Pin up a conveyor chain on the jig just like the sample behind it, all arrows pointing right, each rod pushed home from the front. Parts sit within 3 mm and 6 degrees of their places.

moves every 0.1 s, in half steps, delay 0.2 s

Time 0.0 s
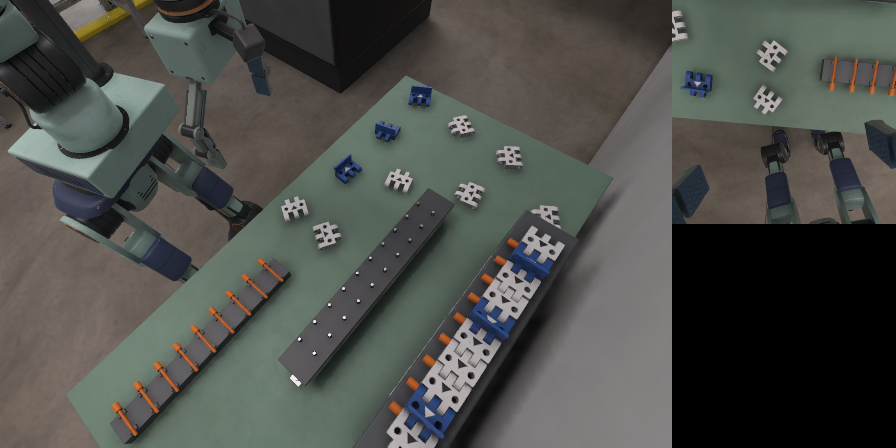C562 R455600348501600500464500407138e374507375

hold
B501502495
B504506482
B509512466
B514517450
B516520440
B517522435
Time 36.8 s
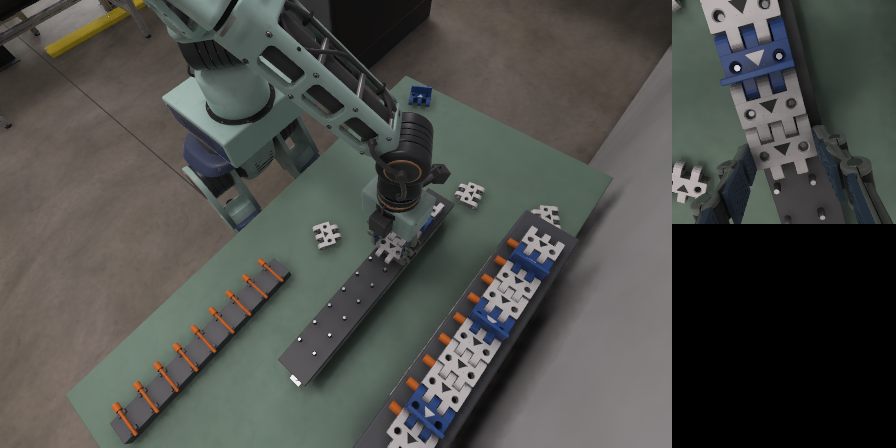C562 R512658323501600500575500434055e450528340

hold
hold
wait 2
R502474503
R504450509500500500504
R505442536
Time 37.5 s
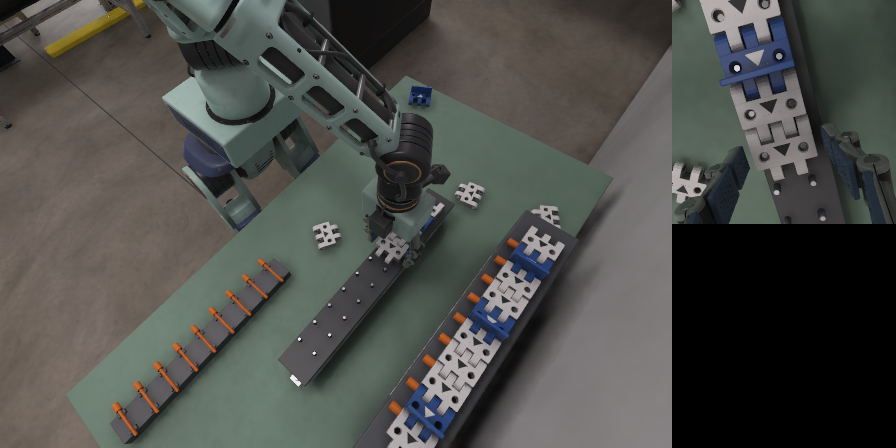C562 R512658323501600500575500434072e450528340

R503450568
R502470596500496500500e497466552
R501492612500490500500
R502510616501488502500
R512518622503488500500
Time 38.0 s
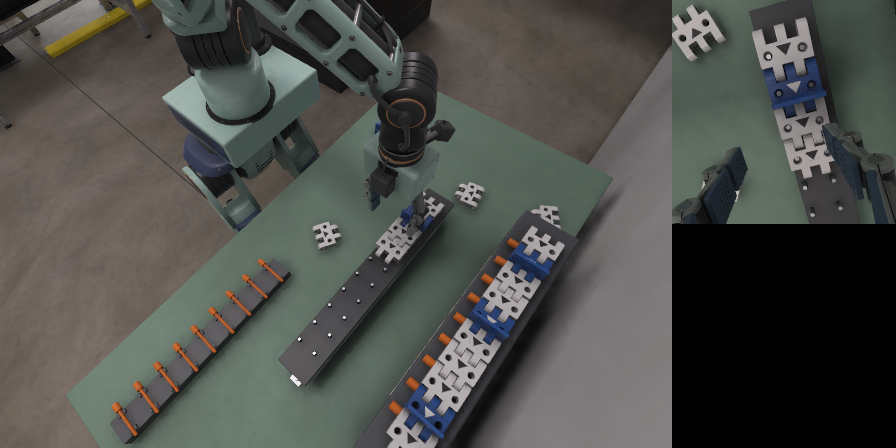C562 R513646337501600500576499435076e447519352

R522516619503488500500
R530512613501488502500
R529514616501488502500
R526516621502488499500
R519516618502488499500
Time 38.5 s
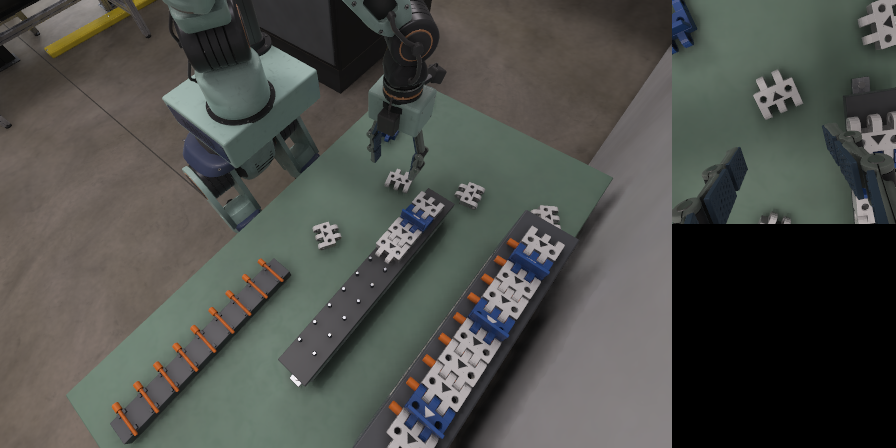C562 R517649368500600499582499443076e457516362

R509516611502490499500
R496518591503492500500e540508520
R484520575503494500500e532508516
R481528562
R483534553502498499500
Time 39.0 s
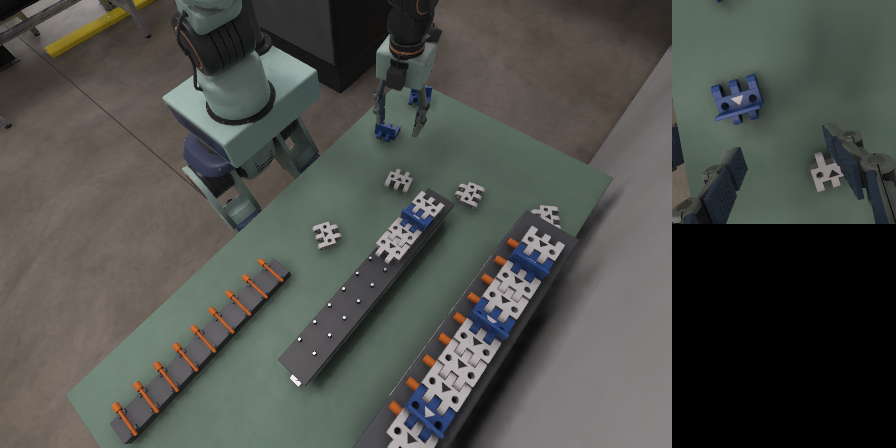C562 R521653399500600499588500452076e472517370

R487534532
R494530512
R498520504
R500510503
R498502501
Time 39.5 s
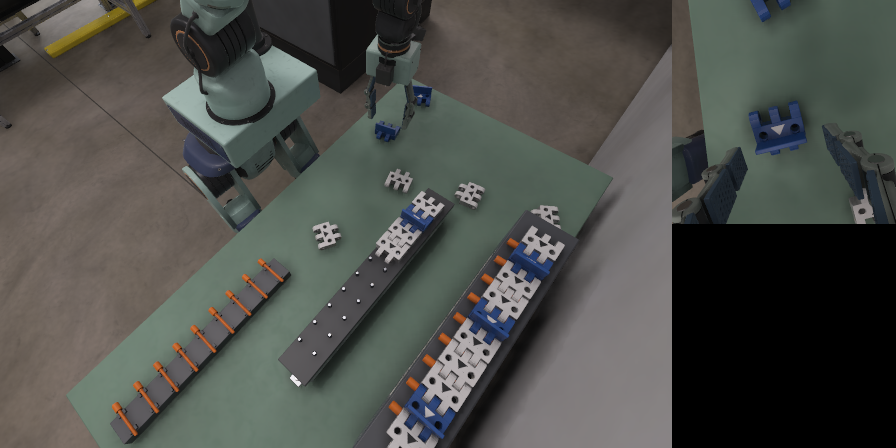C562 R517662410500600500589500454076e481520375

hold
hold
hold
R500510503
R498522507
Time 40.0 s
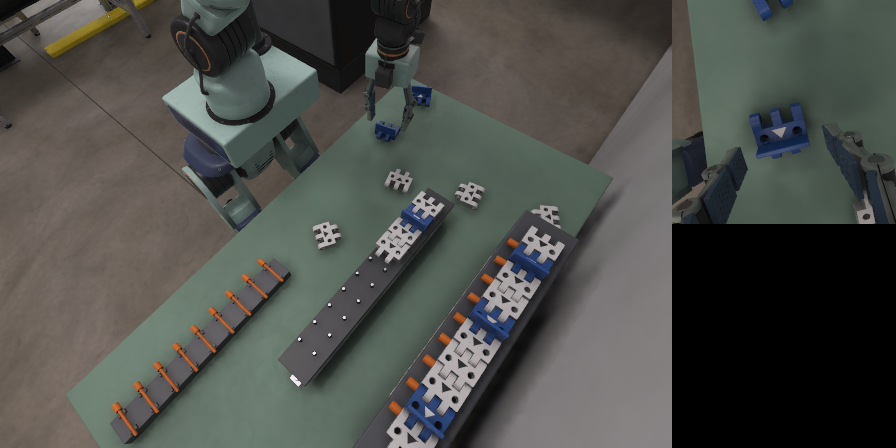C562 R517663410501600500589500454076e482521375

R496532505
R498536501
R499532498
R500522500500502500468
R500512503
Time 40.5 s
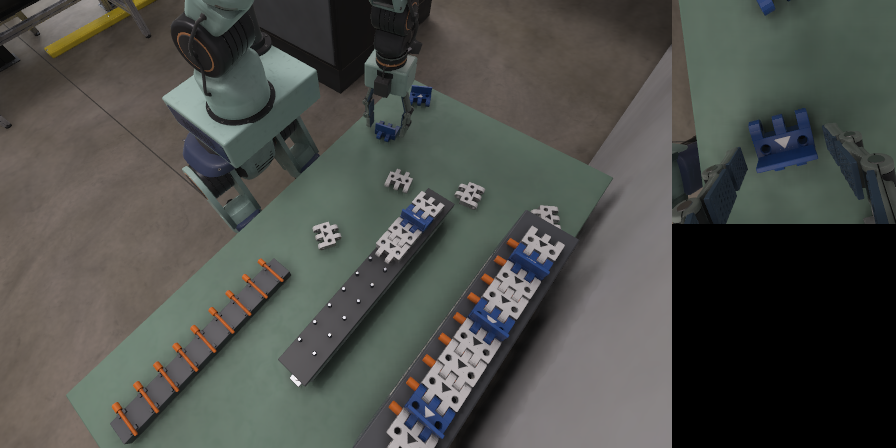C562 R516670411500600500589500454076e488524377

R501506502
R501504502
R500502500
hold
hold
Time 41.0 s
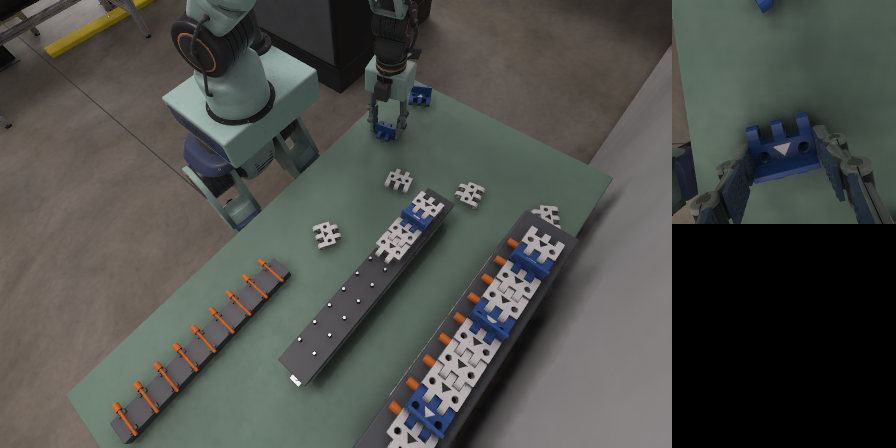C562 R516673411500600500588500453055e491526379

R503478498
R507456492
R513450468
R522458443
R523464425501504502500
